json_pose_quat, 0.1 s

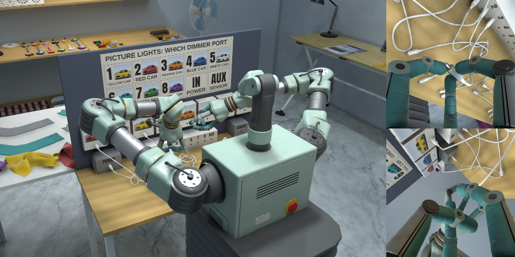R 504 -81 227, 46 74 -49, -88 29 -39, 29, tips 0 29 103, 16 10 147, -17 9 146. L 487 36 147, 34 -12 -93, 87 -33 36, 14, tips 0 16 132, 12 -7 133, -12 -7 132. Base. Camera -667 623 924, 76 -45 -47, -51 -86 0
{"right": {"position": [0.504, -0.081, 0.227], "rotation": [0.485, -0.582, 0.638, 0.137], "gripper": 0.029, "thumb": [0.000, 0.029, 0.103], "index": [0.016, 0.010, 0.147], "middle": [-0.017, 0.009, 0.146]}, "left": {"position": [0.487, 0.036, 0.147], "rotation": [0.151, 0.808, 0.559, 0.106], "gripper": 0.014, "thumb": [0.000, 0.016, 0.132], "index": [0.012, -0.007, 0.133], "middle": [-0.012, -0.007, 0.132]}, "base": [0.000, 0.000, 0.000]}

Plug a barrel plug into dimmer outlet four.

{"right": {"position": [0.504, -0.070, 0.223], "rotation": [0.490, -0.584, 0.631, 0.145], "thumb": [0.000, 0.028, 0.103], "index": [0.017, 0.010, 0.147], "middle": [-0.017, 0.010, 0.146]}, "left": {"position": [0.499, 0.033, 0.154], "rotation": [0.188, 0.844, 0.491, 0.111], "gripper": 0.011, "thumb": [0.000, 0.014, 0.131], "index": [0.011, -0.005, 0.131], "middle": [-0.011, -0.006, 0.131]}}
